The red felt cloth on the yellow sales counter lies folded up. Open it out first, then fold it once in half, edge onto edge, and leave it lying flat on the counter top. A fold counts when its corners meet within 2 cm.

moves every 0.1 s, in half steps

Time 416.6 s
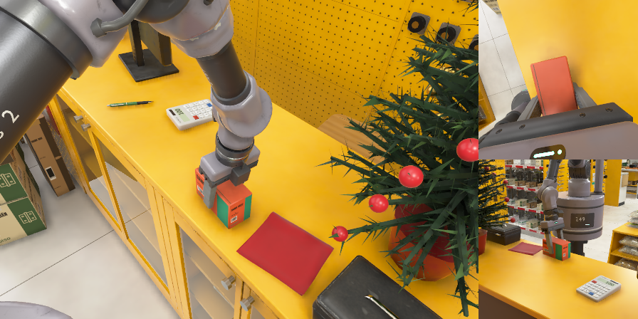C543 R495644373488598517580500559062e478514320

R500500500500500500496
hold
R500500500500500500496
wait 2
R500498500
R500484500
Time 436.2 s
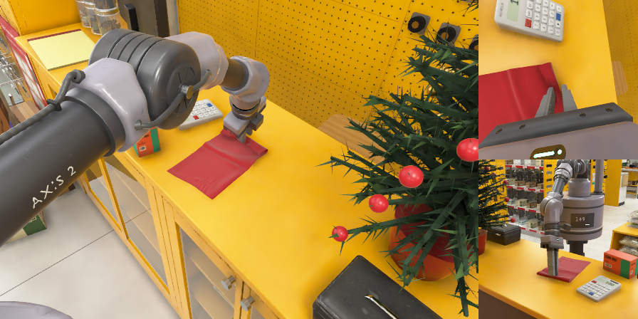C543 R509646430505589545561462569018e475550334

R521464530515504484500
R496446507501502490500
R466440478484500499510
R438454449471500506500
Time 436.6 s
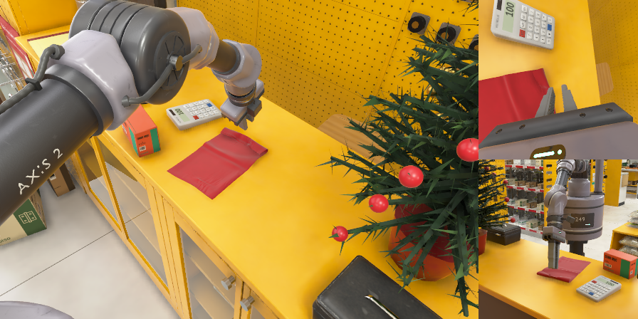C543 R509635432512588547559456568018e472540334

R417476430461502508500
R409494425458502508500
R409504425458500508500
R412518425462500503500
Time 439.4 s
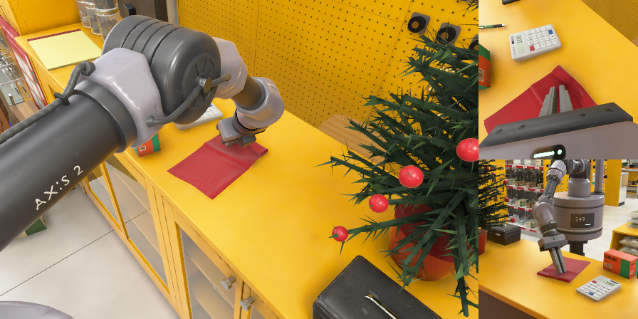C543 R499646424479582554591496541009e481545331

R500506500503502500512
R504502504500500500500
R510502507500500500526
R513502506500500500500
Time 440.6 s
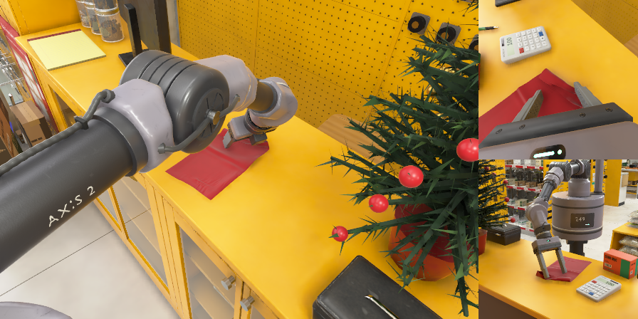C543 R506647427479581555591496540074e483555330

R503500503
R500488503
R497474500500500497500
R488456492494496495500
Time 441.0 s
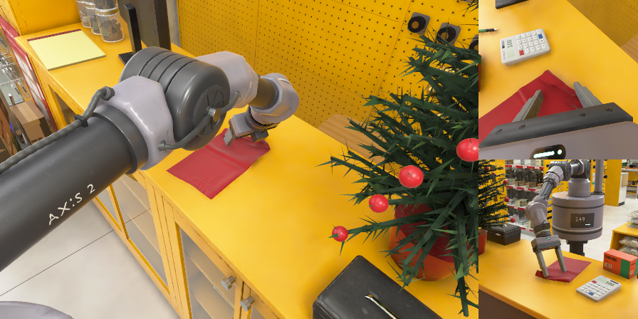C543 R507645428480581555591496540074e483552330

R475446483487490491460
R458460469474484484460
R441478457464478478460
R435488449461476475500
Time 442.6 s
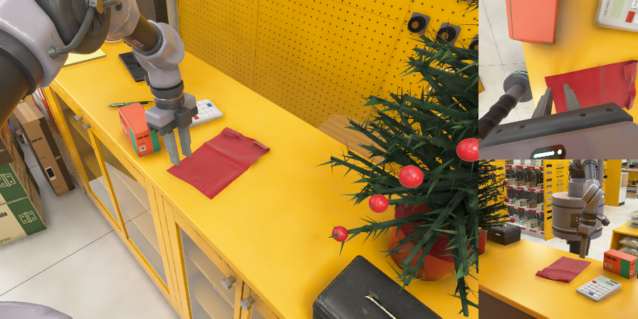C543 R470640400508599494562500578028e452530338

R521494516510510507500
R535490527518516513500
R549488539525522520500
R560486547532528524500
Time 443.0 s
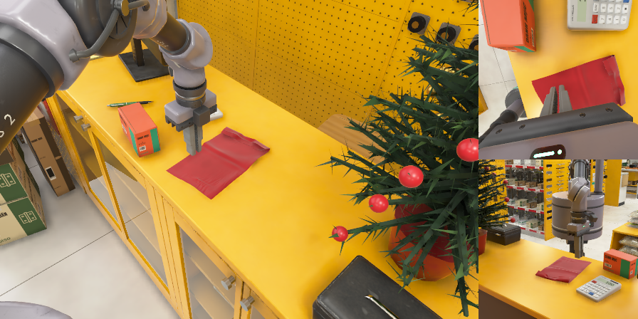C543 R479638406497600509573497568007e460529336

R566486549538530527500
R563492549542526531500
R560500547544522532500
R560502547545522530500
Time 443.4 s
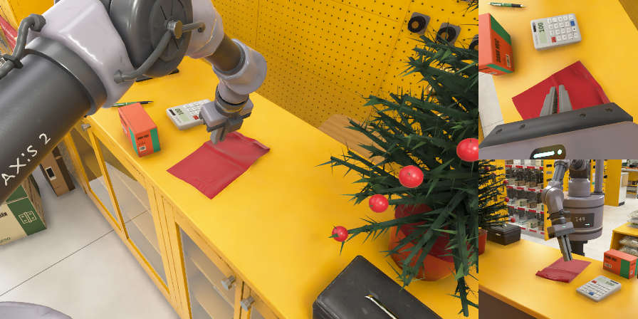C543 R492637417480589540586496551007e474531331

R559504545544522529500
R550524534537518525500
R537544525529512518500
R521546516517508511500
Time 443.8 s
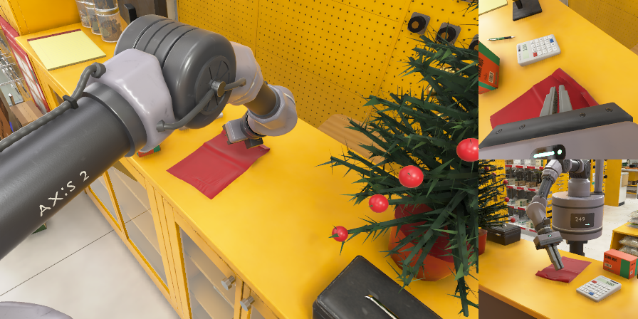C543 R502644423472574562591500541007e485544328

R507538507
R500520500
R500508500501500499514
R506504503
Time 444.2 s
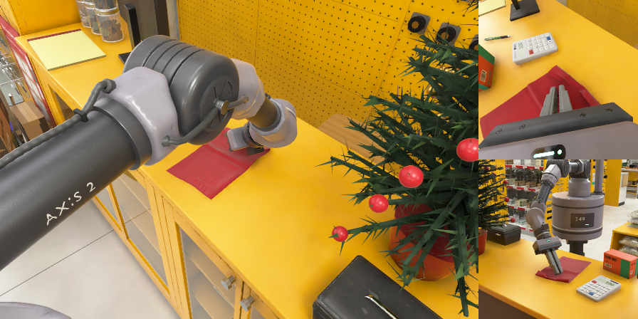C543 R502647424473572564592499540007e486549328

R512504505500500500528
R515504508
R515504508500500500540
R513504506500500500521
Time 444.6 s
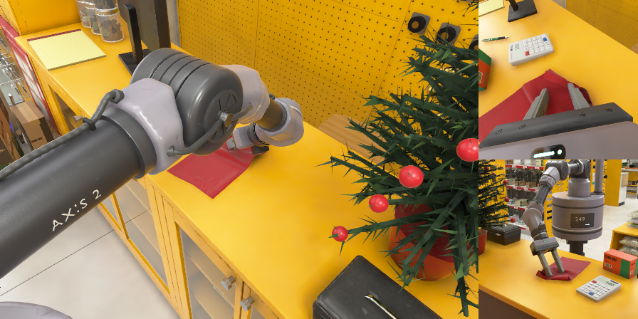C543 R505647425472572564592500540047e487552328

R512504505499500499515
R513504506
R515504508500500500514
R516502506
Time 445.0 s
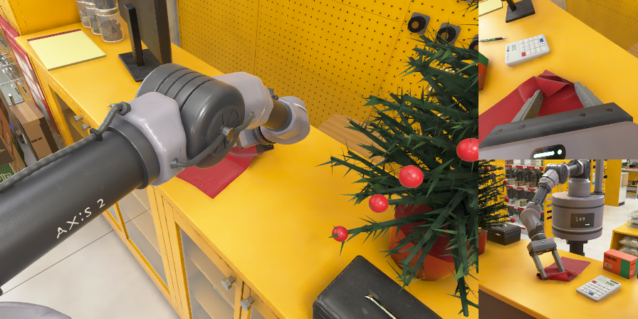C543 R509647426472572564592500540076e488557327

R513504506
R509504505
R503500503
R500488500
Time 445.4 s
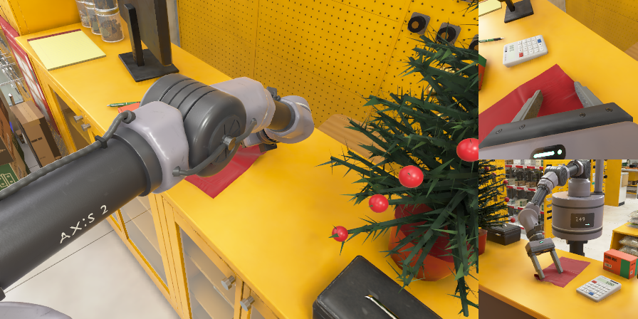C543 R510647427472572564592500540076e488560327

R497470500497500497500
R484454491490496491500
R469448480481490485460
R453462468468484479460
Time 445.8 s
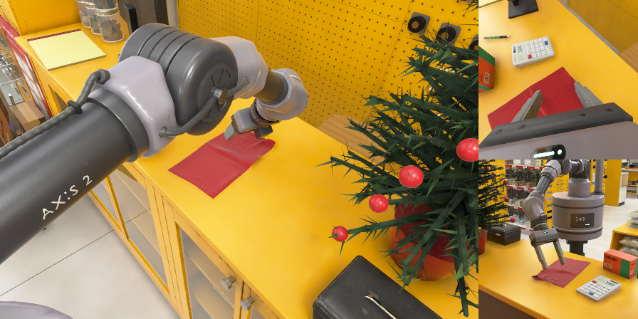C543 R506637424476580555589497545076e485546328

R439480460458480472460
R436488458455478470460
R434492454456478468475
R427502444456474468500
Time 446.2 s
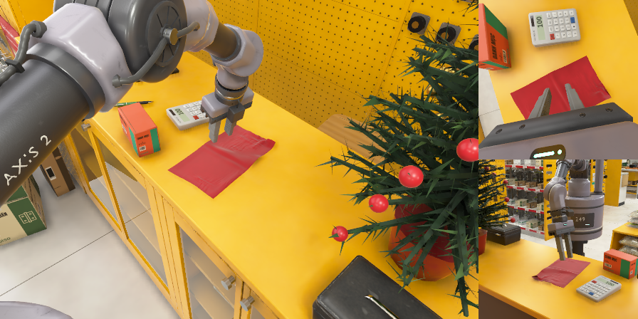C543 R491635415489597524580494560028e472534333

R415516436458472469500
R415522436462472473500
R422522443468474479500
R443518456477480484500
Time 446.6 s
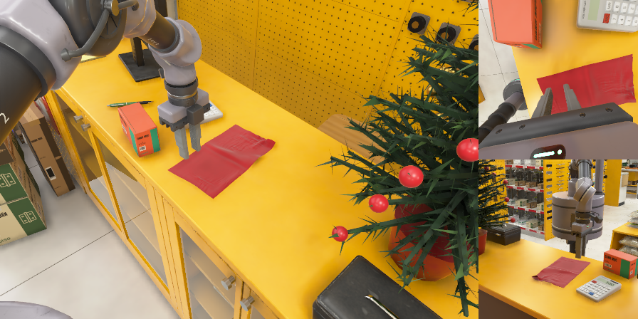C543 R475639404503600500567498575028e457530337

R465512471485488489500
R484506485491494495500
R494502495
hold
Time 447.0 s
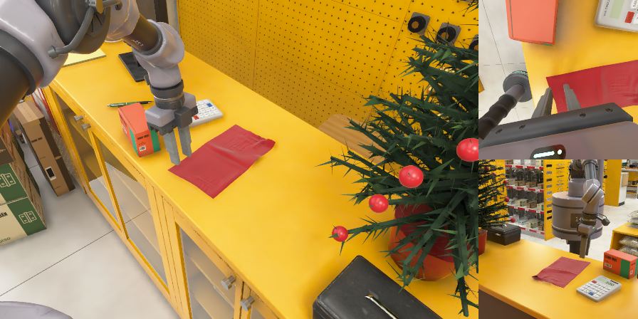C543 R470640400509599494562500578028e452530338

hold
R500508500
R500518503501502501500
R500530506502504504500
R500536506500506503500
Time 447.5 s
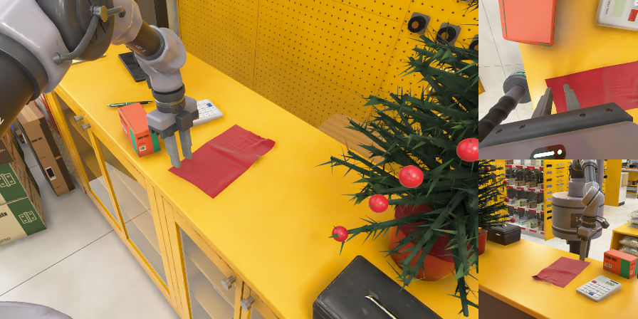C543 R470644400507600494563500578028e453533339

R500532503501504501500
R499522501501502501472
R500510500
hold
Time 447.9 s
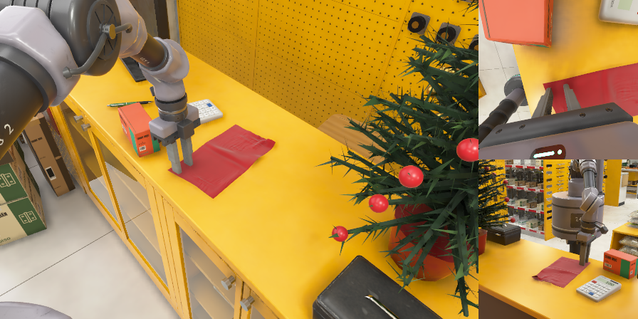C543 R470649401506600494565501576027e453537340

hold
hold
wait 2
R500496500
R501488499
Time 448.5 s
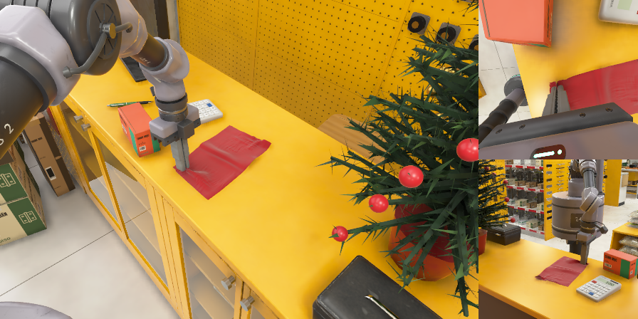C543 R470649401506600494565501576002e453537339

R504474496503502500500
R507462493504504501500
R509458490503504503500
R512460490503506503500
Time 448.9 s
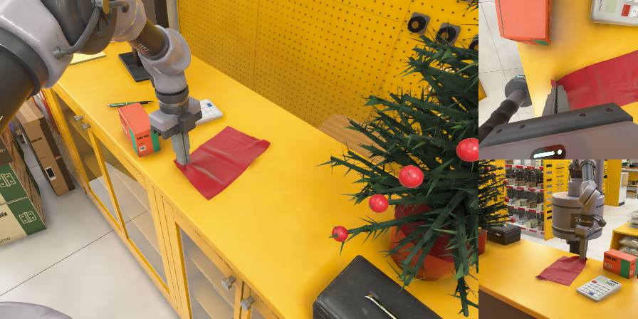C543 R471641399505600497566499575002e454529337

R511470491
R507482493501502501500
R503492497501502501500
hold
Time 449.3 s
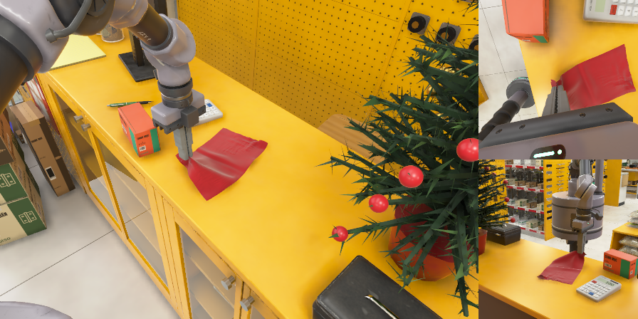C543 R473637398504600499569498573002e456524335

hold
hold
hold
R494506503
R489514506500498503500
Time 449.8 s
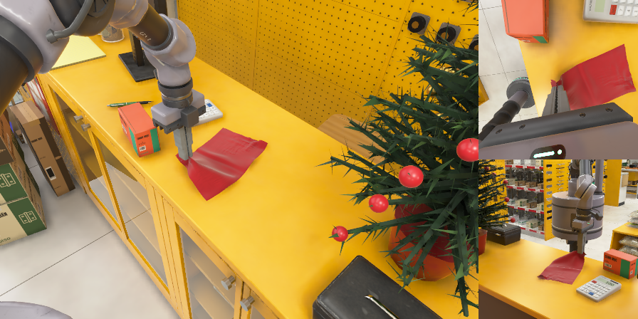C543 R473637398504600498569498573002e455524335

R481526512502496504500
R475534515502496504500
R474538517502496504500
R478540515
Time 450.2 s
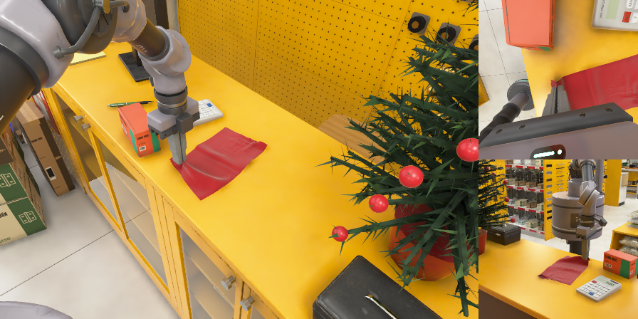C543 R468643401501600499567500574002e454531338

R489532509501498501500
R496522504501500501532
R499510501501500501500
hold
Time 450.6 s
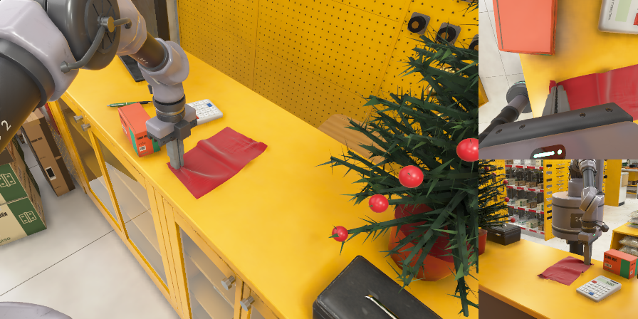C543 R466649403500600499566500575002e454535339

R500504500
hold
hold
hold
hold
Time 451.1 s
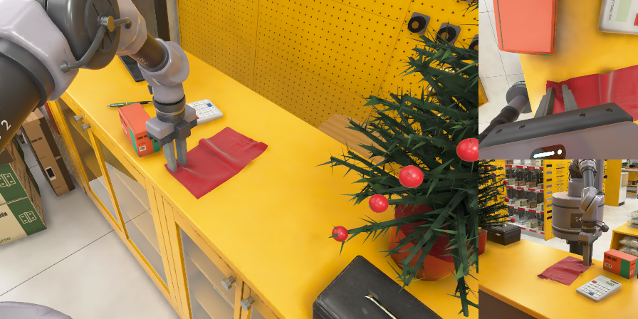C543 R466649403500600500566500575032e454535339

hold
hold
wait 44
R503496500500500500493
R506490503500502500500
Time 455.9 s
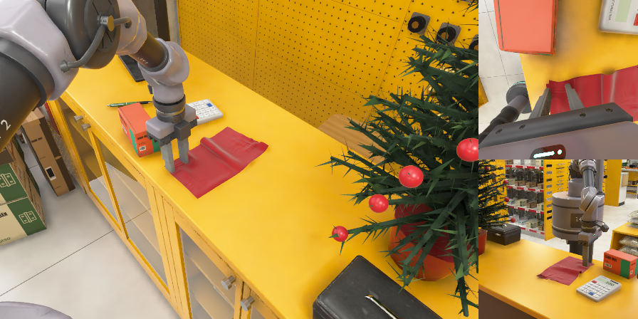C543 R466649403500600500566500575034e454534339

R513492509500504500500
R519496518500508500500
R522500520500508500500
R522504520501508499500
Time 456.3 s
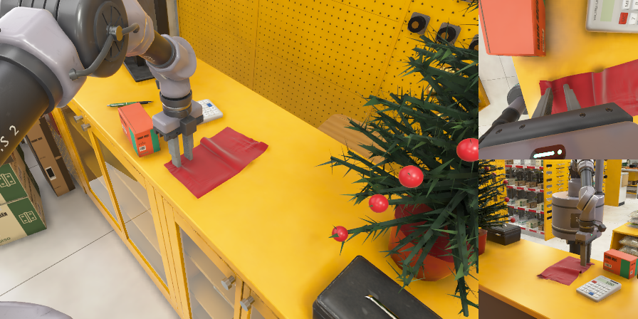C543 R470647406500600500569501572027e456538339

R515508511
R504510504500502500500
R501508501
R500504500500500500493
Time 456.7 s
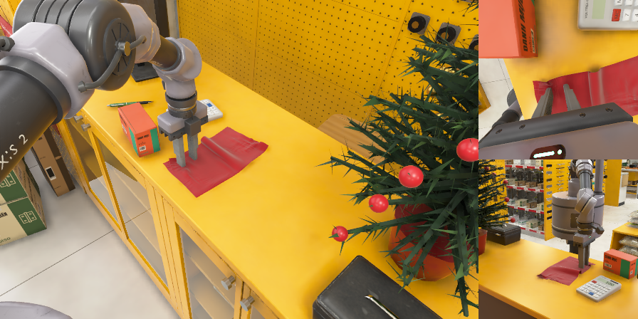C543 R472649407500600500571500570027e457542340

hold
hold
R500502500501500499504
hold
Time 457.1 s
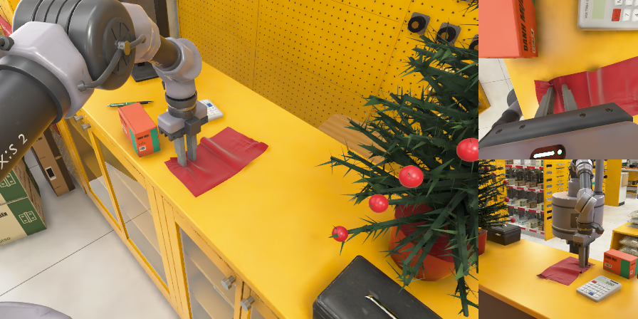C543 R472649407500600500571500570020e456541340

hold
R500504500500500500493
hold
hold
hold
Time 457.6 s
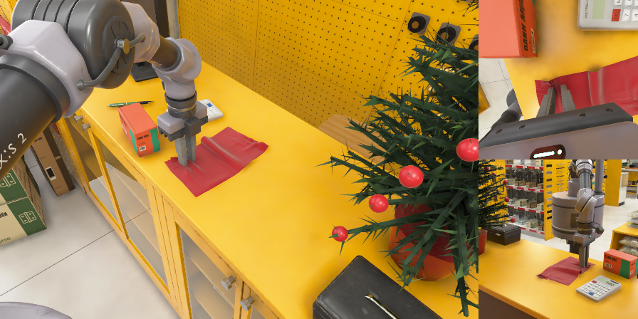C543 R472649407500600500571500570016e457541340

hold
hold
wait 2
R500504503499500499518
R499504501
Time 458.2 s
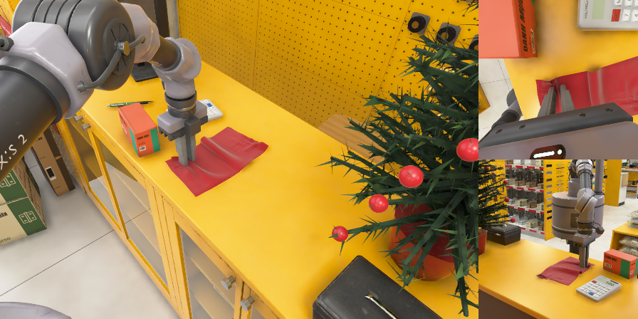C543 R472649407500600500571500570013e456542340

R494504497500498500500
R490504493
R487504491
R487504491
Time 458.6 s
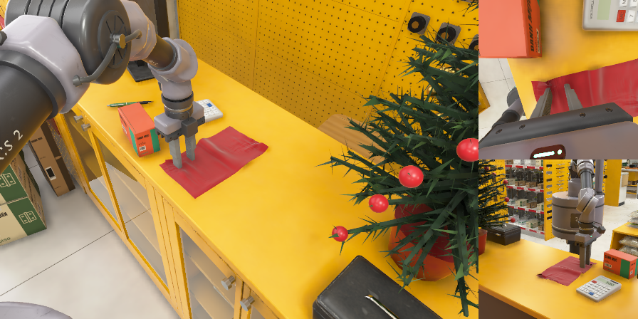C543 R470649406500600500571500571031e456540340

R491498495
R497490497
R500476500
R500468500
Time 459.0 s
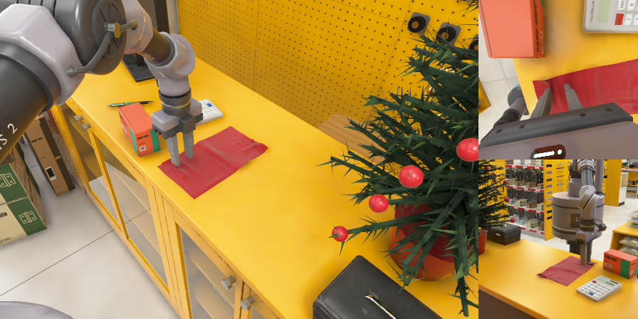C543 R469645406500600500571500571031e455536339

R499472499
R500480500
R500490500
hold
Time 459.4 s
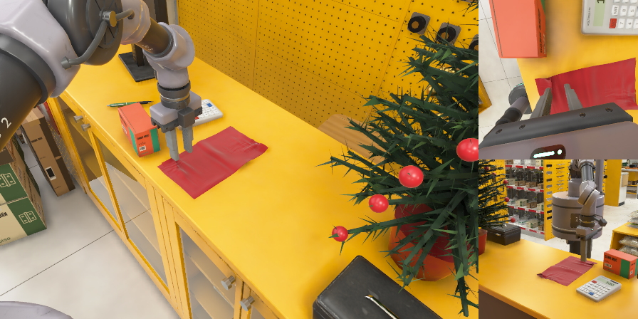C543 R469642405500600500571500571031e455533338

R500500500
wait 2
R494502500500502500500
R489506498500504500500
R481510497500506500500
R476514497500506500500
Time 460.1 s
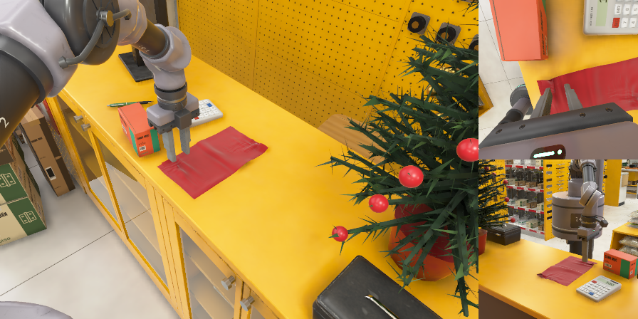C543 R467643405500600500573500569031e453533338

R476520497500506500500
R483524498
R493520499
R497514500500502503469
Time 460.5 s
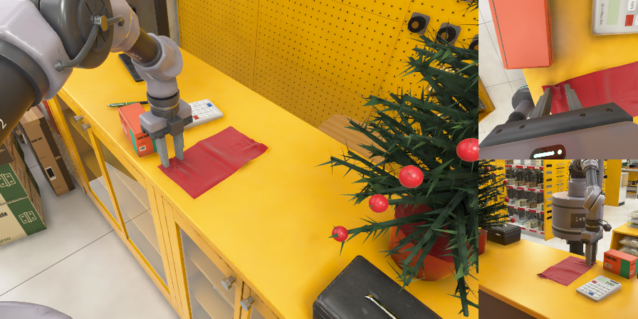C543 R463648405500600500574500567031e452535339

R500508500
R500502500500500500500
R500500500
hold
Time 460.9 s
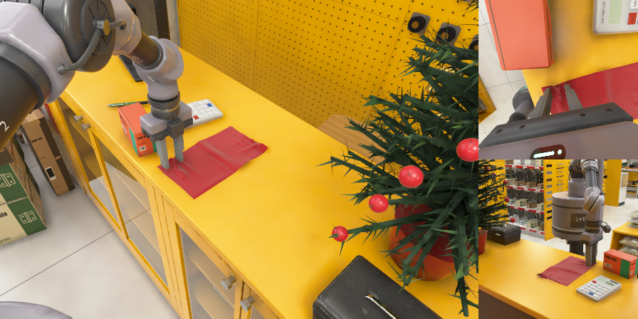C543 R463648405500600500575500566031e452536340

hold
hold
hold
R500498500
